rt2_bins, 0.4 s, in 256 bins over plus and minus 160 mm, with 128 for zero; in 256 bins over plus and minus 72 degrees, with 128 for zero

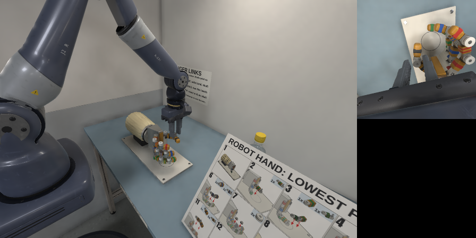R 502 -38 139, 1 0 -100, -100 -8 -1, 27. Base. Camera 121 -472 500, 60 66 -46, 75 -66 3

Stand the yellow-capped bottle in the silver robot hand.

0 130 125 141 128 128 128 192 128 128 128
